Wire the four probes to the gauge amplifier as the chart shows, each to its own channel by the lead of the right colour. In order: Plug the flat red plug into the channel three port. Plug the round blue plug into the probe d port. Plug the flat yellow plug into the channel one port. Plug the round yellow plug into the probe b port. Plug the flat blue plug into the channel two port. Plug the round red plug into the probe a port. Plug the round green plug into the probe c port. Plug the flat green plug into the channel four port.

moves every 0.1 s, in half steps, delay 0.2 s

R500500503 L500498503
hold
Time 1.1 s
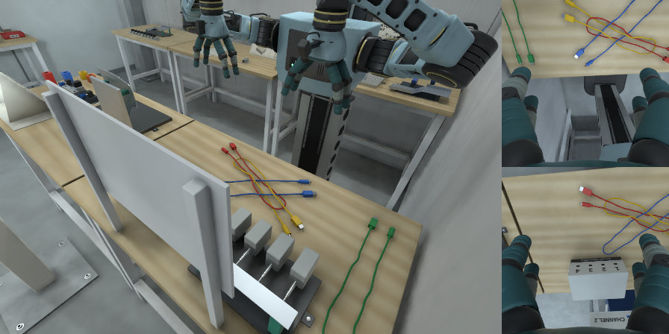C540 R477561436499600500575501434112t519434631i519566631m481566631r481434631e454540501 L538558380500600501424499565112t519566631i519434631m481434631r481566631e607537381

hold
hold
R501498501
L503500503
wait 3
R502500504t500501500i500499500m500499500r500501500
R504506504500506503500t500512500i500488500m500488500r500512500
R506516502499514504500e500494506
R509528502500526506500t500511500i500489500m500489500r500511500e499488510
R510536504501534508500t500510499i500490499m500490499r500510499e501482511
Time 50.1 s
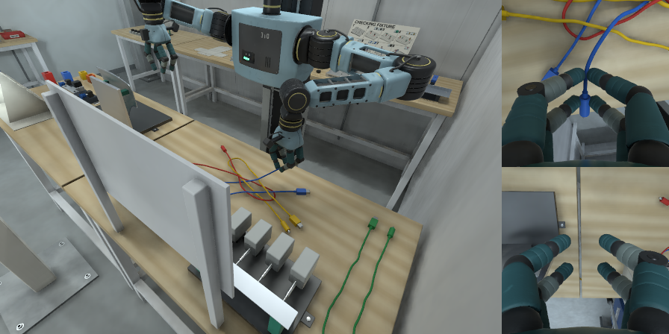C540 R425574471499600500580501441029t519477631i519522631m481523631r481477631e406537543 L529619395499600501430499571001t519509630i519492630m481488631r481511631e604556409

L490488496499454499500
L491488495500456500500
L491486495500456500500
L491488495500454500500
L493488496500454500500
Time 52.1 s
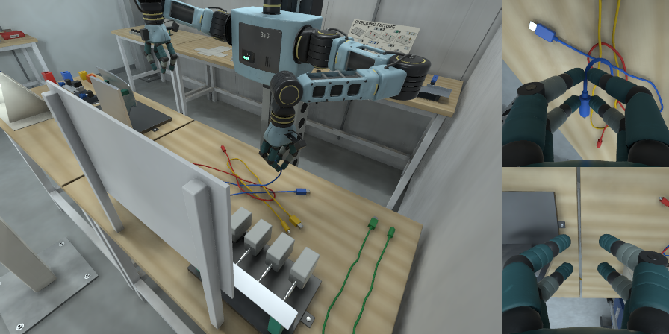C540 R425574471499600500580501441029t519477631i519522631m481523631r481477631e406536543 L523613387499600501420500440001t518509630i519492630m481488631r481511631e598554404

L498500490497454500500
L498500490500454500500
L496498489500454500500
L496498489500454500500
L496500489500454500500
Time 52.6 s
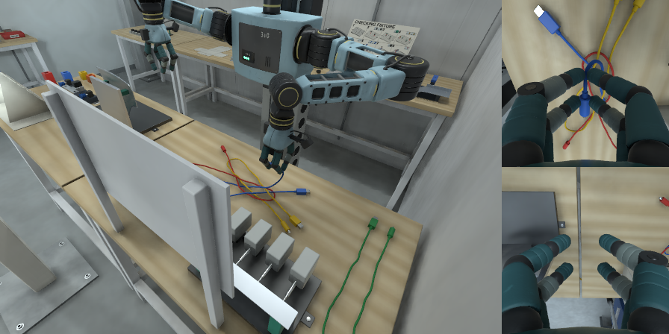C540 R425574471499600500580501441029t519477631i519522631m481523631r481477631e406536543 L522613384499600500445499417001t518509630i519492630m481488631r481511631e597555404

L496500489500454500500
L496502489500454500500
L498504487499454501500
L499506486499454501500
L499508486500454500500e493496493
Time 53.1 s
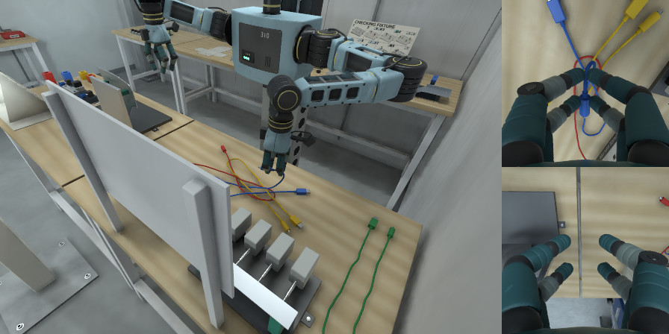C540 R425574471499600500580501441029t519477631i519522631m481523631r481477631e406536543 L522613382499600500473499404001t518509630i519492630m481488631r481511631e595555403

L499510486500454500500
L498510485499456499500
L500512484499456499500
L500514484500454500500
L500514484499454501500
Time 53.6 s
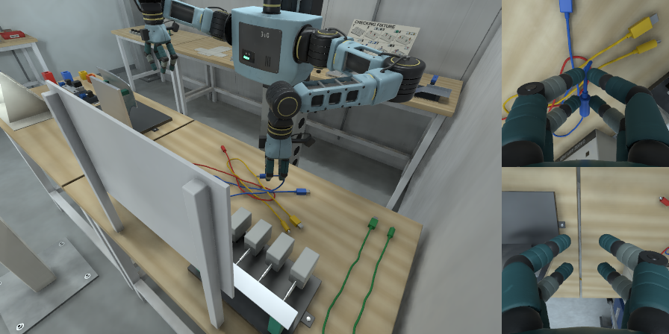C540 R425574471499600500580501441029t519477631i519522631m481523631r481477631e406536544 L521616378500600499508499400001t518509630i519492630m481488631r481511631e594555402

L499512483499454501500
L498512485499454501500
L499512486500454500500
L499514486500454500500
L499512483499454499500
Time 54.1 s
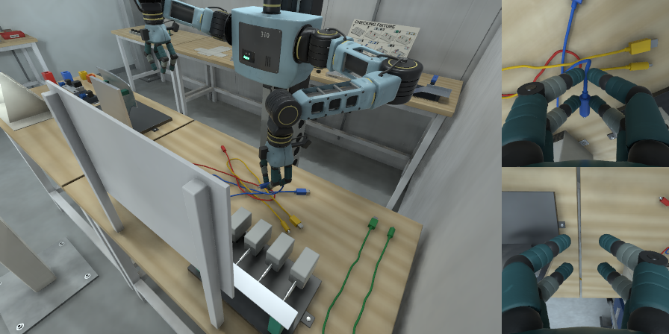C540 R425574471499600500580501441029t519477631i519522631m481523631r481477631e406536544 L521619374500600499542499409001t518509630i519492630m481488631r481511631e592556401

L498512485499454499500
L498512485500456500500
L498512487499458501500
L499510489499462501500
L501508490499470501500
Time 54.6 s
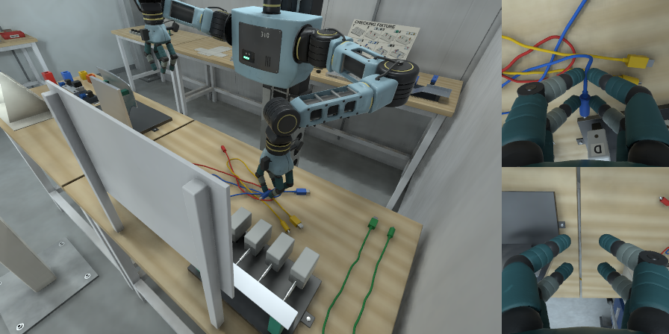C540 R425574471499600500580501441029t519477631i519522631m481523631r481477631e406536544 L521622370500600499572499430001t518509630i519492630m481488631r481511631e590557400

L501506493500478500500
L501504496
hold
hold
hold
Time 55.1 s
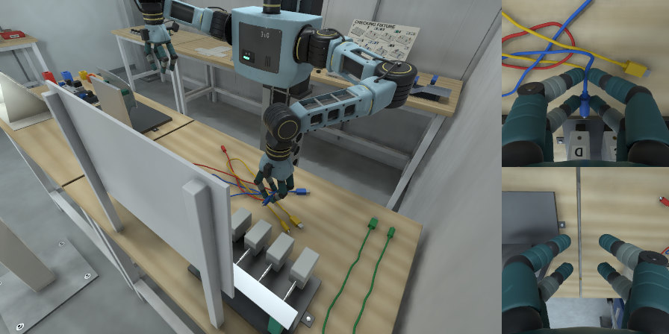C540 R425574471499600500580501441029t519477631i519522631m481523631r481477631e406536544 L521624369500600499580499440001t518509630i519492630m481488631r481511631e589557400

L496500499e491494495
L490502494499500501500
L482504490497498503500
L478504486496498502500
L476506484496498502500
L476506482
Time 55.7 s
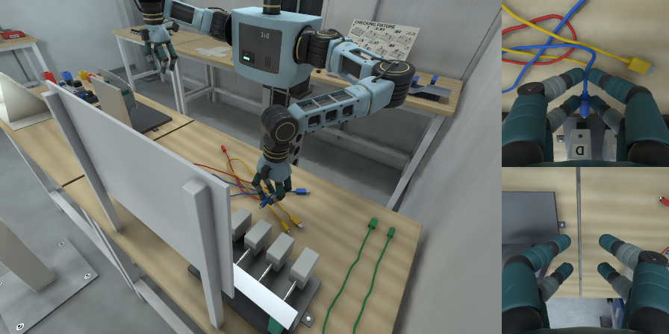C540 R425574471499600500580501441029t519477631i519522631m481523631r481477631e406537543 L518625367500600498580499440001t518509630i519492630m481488631r481511631e587557399

L478508483497498503500
L479506484496498502500
L482504484496498502500
L485502484
L489500485499500501500
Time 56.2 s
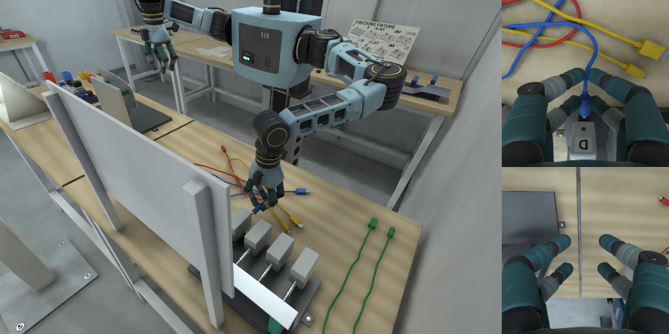C540 R425574471499600500580501441029t519477631i519522631m481523631r481477631e406537544 L513626363499600496581499441001t518509630i519492630m481488631r481511631e582558397

L491498489
hold
hold
hold
hold
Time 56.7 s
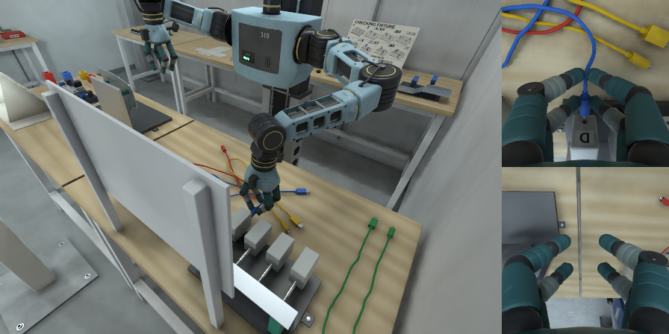C540 R425574471499600500580501441029t519477631i519522631m481523631r481477631e406537544 L511626361498600496581499441001t518509630i519492630m481488631r481511631e580558396

L500498500499500501500
L500498497
hold
L499498499497502500500
L497498497
L497498497
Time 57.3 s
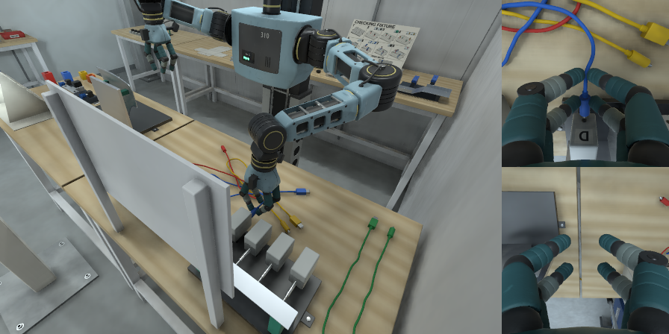C540 R425574471499600500580501441029t519477631i519522631m481523631r481477631e406537544 L511626360498600495581499441001t518509630i519492630m481488631r481511631e580558396

L497498497
L497498497
L497498497
L497500497
L496500496
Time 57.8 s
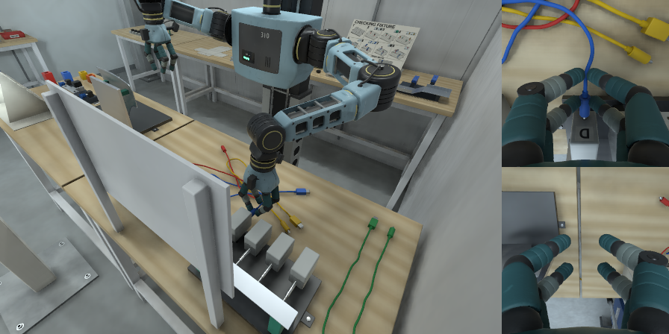C540 R426574471499600500580501441029t519477631i519522631m481523631r481477631e406537544 L510626359498600495580499441001t518509630i519492630m481488631r481511631e579558396

hold
L497498495
hold
hold
hold
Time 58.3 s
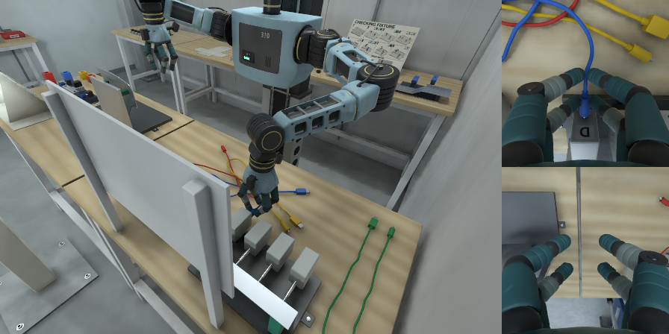C540 R426574471499600500580501441029t519477631i519522631m481523631r481477631e406537543 L510626359498600495580499441001t518509630i519492630m481488631r481511631e578558396

hold
L498498496
hold
L497498495
L495498493
L494498492
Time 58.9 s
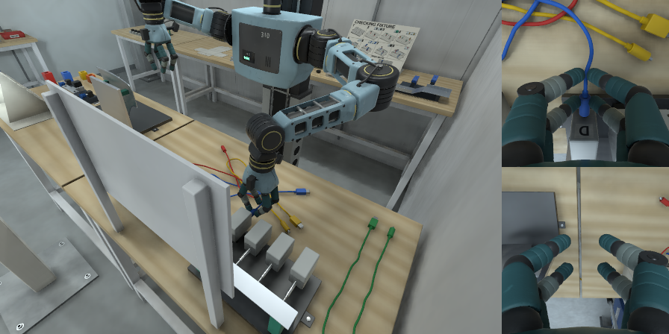C540 R426574472499600500580501441029t519477631i519522631m481523631r481477631e406537543 L510626358498600495580499441001t518509630i519492630m481488631r481511631e578558396

L492498491
L491498489
L492500491
L494500492
L492498491
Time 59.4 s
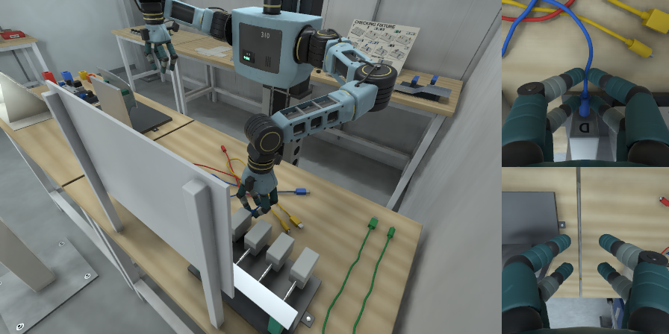C540 R426574472499600500580501441029t519477631i519522631m481523631r481477631e406537543 L509626357498600495580499440001t518509630i519492630m481488631r481511631e576558396

L491498489
hold
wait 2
L495500493
L498500496
L499500499
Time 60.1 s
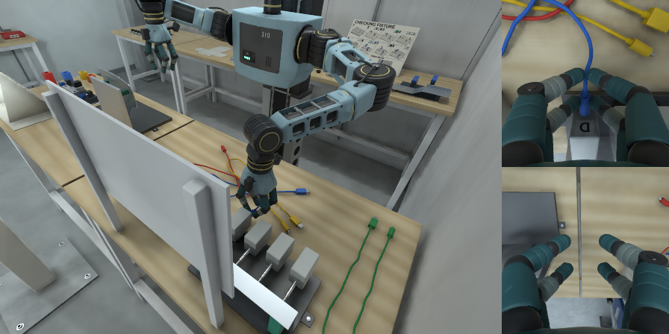C540 R426574472499600500580501441029t519477631i519522631m481523631r481477631e406537543 L509626357498600495580499440001t518509630i519492630m481488631r481511631e575558396

L500498500
L501498501
L500498503
L502498504
L503498505
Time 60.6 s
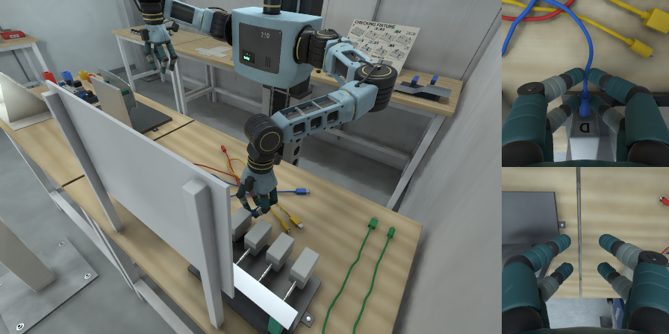C540 R425574471499600500580501440029t519477631i519522631m481523631r481477631e406537543 L509626358498600495580499441001t518509630i519492630m481488631r481511631e577558396

hold
hold
hold
L500498503t500488494i500519490m500523488r500477488
Lt500497498i500507496m500511495r500489495
Lt500508500i500493500m500497499r500504499
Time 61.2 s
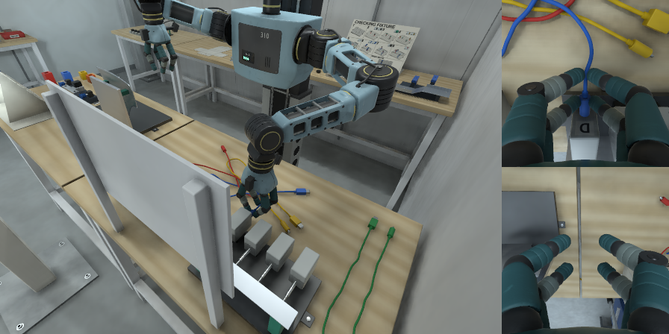C540 R425574471499600500580501441029t519477631i519522631m481523631r481477631e406537544 L509626358498600495580499441002t518510630i519492630m481487631r481512631e578558396

L500498503t500511501i500488501m500492500r500509500
L500494503t500512502i500486502m500491500r500509500
L500492503t500506501i500491501
L500492503i500497500m500497500r500503500
hold
Lm500501500
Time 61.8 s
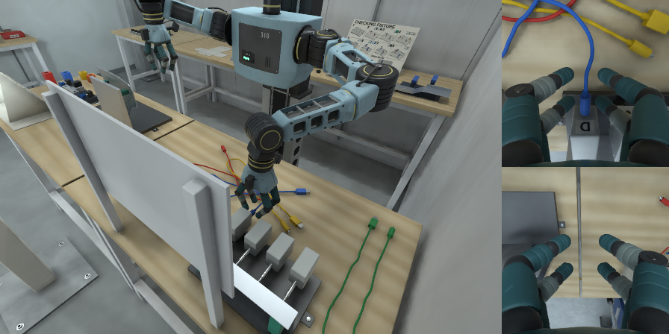C540 R425574471499600500580501441029t519477631i519522631m481523631r481477631e406537544 L509625358498600495580499441025t518521631i519479631m481479631r481521631e577558396

L501498501
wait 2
R500490503e500494497 L501490501e497488500
R500474503e500478497 L501474501e497472500
R500456503e500462497 L500454503e499458499
R503442503e500452494 L502440504e499450499
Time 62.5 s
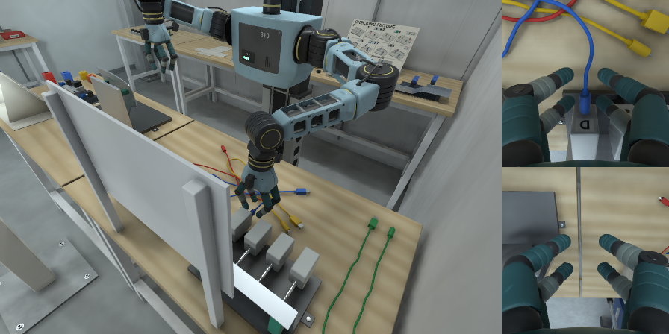C540 R425572471499600500580501441029t519477631i519522631m481523631r481477631e406535544 L509622358497600495580499441024t518521631i519480631m481480631r481521631e578556396

R503440503e500448494 L502440504e499448499
R501444501e500448497 L501444501e497448500
R500450503e500450497 L501450501e496450499
R500450503e500450497 L501448501e496450499
R500454503e499450499 L500452503e496450499
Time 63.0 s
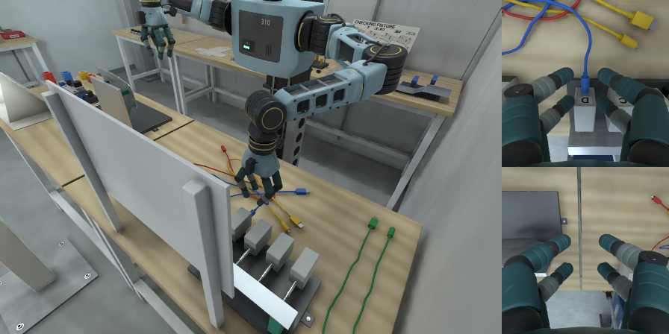C540 R425559471499600500580501441029t519477631i519522631m481523631r481477631e406524543 L509610358498600495580499441024t518521631i519480631m481480631r481521631e578545396

R501466501e500458500 L500466503e496458499
hold
L501494501
hold
R500498503
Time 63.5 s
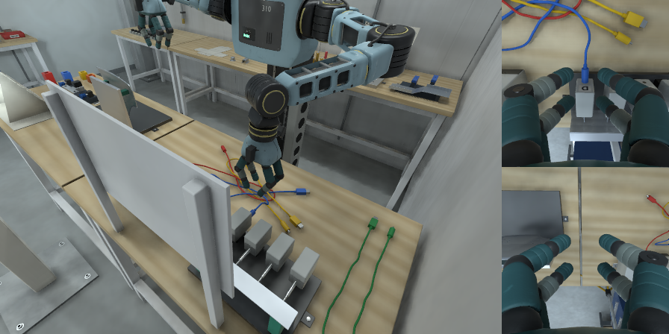C540 R426554471499600500580501441029t519477631i519522631m481523631r481477631e406517543 L509605358498600495580499441024t518521631i519480631m481480631r481521631e577537396

hold
hold
L500498503
L495498503
L485498508499498501500e489512498
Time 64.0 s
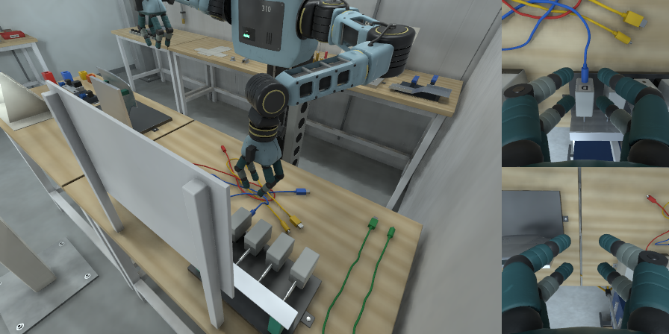C540 R425554471499600500580501441029t519477631i519522631m481523631r481477631e406517544 L509605358498600495580499441024t518521631i519480631m481480631r481521631e578537396

L471498515e483522498
L459498520496494502500e477536499
L450500523495492503500e472546499
L445500526493486507500e470560503
L445502526496480510500e471570509
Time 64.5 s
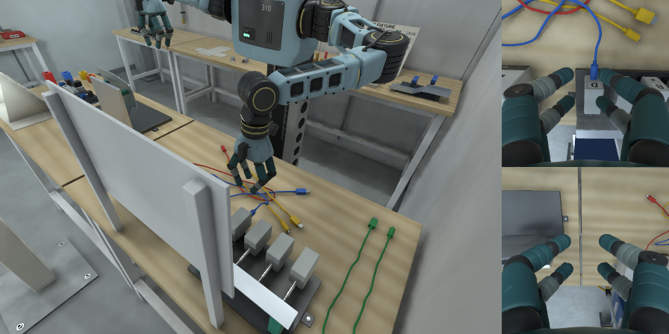C540 R425554471499600500580501441029t519477631i519522631m481523631r481477631e406517544 L503605360497600493582498443024t518521631i519480631m481480631r481521631e574542396

L453504523497472513500e473582516
L468508518499462513500e476590524
L489514509501450514500e484598534
L517522499505440512500e491600543
L546534490508430509500e500600554
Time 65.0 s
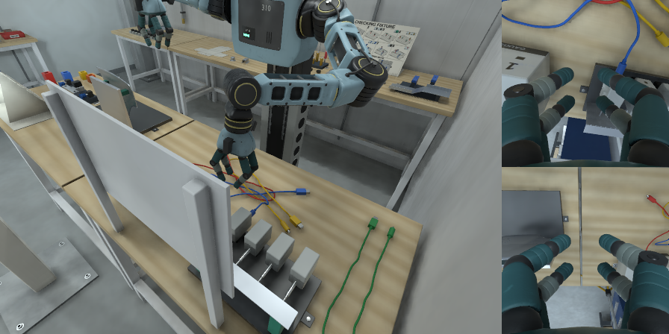C540 R425554471499600500580501441029t519477631i519522631m481523631r481477631e406517544 L493606365490599490593505463024t518521631i519480631m481480631r481521631e569560399

L576546487512424505500e508594560
L601556485513420501500e517586566
L618562490512420495500e521576567
L629564496514424491500e522564565
L625560504513432488500e521552558
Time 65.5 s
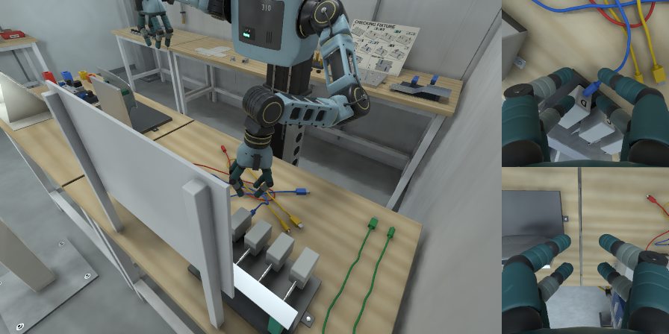C540 R425554471499600500580500441029t519477631i519522631m481523631r481477631e406517544 L509615362491599493598510518024t518521631i519480631m481480631r481521631e572580412

L612552509512442487500e517538550
L589538512509456487500
L556522509505472491500e507516522
L527510505
L509502502
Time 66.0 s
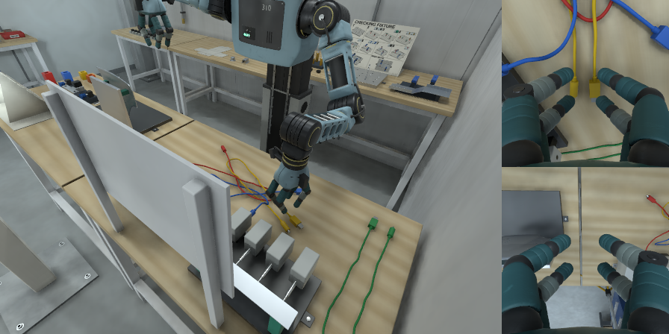C540 R425554471499600500580501441029t519477631i519522631m481523631r481477631e406517544 L532626363500600500582500557024t518521631i519480631m481480631r481521631e577588423

hold
hold
L502508504
L500520506
L500530506
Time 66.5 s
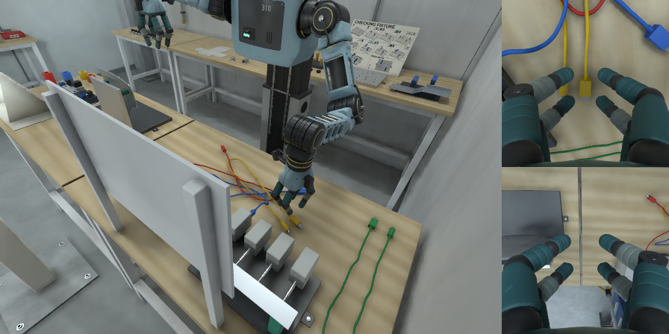C540 R425554471499600500580501441029t519477631i519522631m481523631r481477631e406517543 L532627363501600500582499558024t518521631i519480631m481480631r481521631e577588423

L500534503
L500534500
L500532500
L500526503
L500520503
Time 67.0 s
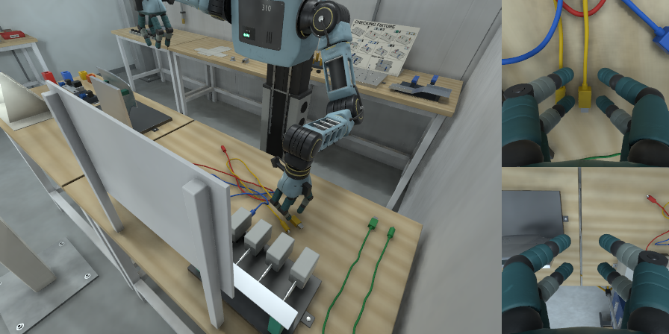C540 R425554471499600500580501441029t519477631i519522631m481523631r481477631e406517544 L532634363501600500582499558024t518521631i519480631m481480631r481521631e577590425

L500514503
L501508501
hold
hold
hold
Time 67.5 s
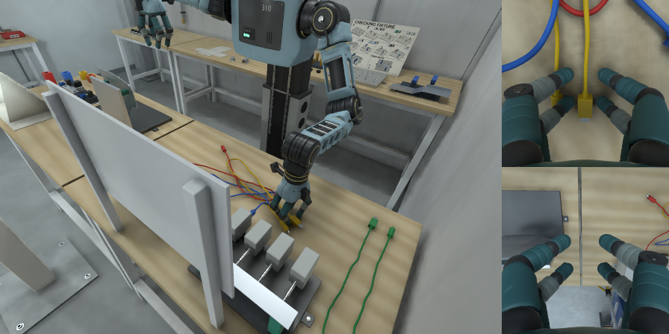C540 R425554471499600500580501441029t519477631i519522631m481523631r481477631e406517544 L532637364501600500582499558024t518521631i519480631m481480631r481521631e577590425

Lt500495500i500504500m500505500r500495500
hold
Lm500505500
Lt500495500i500504500m500505500r500495500
Lt500495500m500502500r500495500
Li500504501m500500499r500501500
